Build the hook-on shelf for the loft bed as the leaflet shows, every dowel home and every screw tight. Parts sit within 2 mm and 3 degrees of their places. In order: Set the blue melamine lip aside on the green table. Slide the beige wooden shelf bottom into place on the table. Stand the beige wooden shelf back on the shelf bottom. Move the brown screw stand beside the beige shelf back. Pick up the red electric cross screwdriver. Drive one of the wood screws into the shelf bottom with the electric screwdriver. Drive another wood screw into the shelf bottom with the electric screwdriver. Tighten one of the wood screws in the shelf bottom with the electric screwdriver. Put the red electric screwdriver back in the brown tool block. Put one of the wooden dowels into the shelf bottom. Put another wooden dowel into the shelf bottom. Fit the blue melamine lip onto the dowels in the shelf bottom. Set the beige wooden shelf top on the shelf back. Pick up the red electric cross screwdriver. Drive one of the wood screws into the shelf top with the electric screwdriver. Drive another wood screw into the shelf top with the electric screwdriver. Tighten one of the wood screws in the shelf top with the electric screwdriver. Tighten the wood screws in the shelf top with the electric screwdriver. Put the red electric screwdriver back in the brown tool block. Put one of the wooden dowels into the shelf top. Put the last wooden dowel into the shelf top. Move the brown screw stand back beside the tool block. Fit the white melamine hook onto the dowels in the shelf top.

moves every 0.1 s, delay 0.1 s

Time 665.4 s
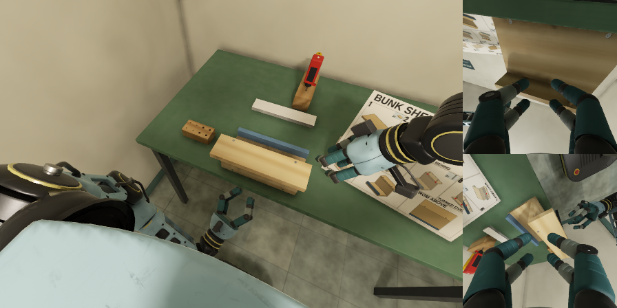C557 R559600306475590535419501441026t519478631i519521631m481521631r481479631e620561228 L503653311560466573425509566035t519526632i519474631m481474631r481525631e428613296 E527556

R524491484 L441494533478504498500t500507500i500492500m500493500r500508500
L447496534477503498500t500504500i500495500m500496500r500505500
R503499497 L455497533476502498500t500507500i500493500m500493500r500507500
L462497532476501499500
L468497529475500499500t500506500i500494500m500493500r500507500
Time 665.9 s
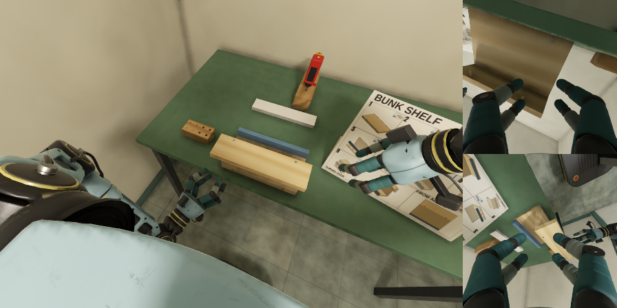C557 R565598302475591534419500441040t519472631i519528631m481528631r481472631e622560221 L484652324563489577429530563051t519534632i519467631m481467631r481533631e412598302 E527556

L472497527475500499500i500495500
L475497526475499498500t500505500i500494500m500494500r500506500
L478497526476498498500t500505500i500494500m500494500r500505500
L481497525476497499500t500505500i500495500m500495500r500505500
L484497524476496499500t500505500i500495500m500495500r500505500
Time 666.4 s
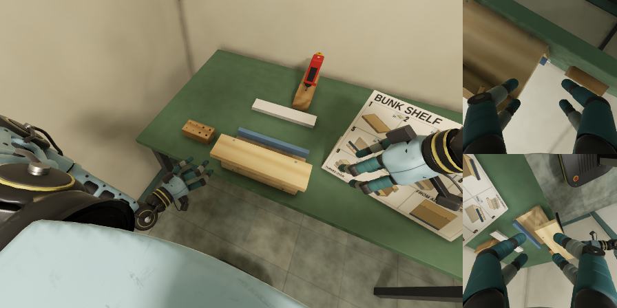C557 R565598302475591534419500441040t519472631i519528631m481528631r481472631e622560221 L473651336562516577429552547066t519541632i519459631m481459631r481541631e399581303 E527556

L486497524475496499500m500496500
L487497524475495499500t500503500i500496500m500496500r500504500
L488497524476494500500
L489497524476493501500t500502500m500498500
L491498524477492501500
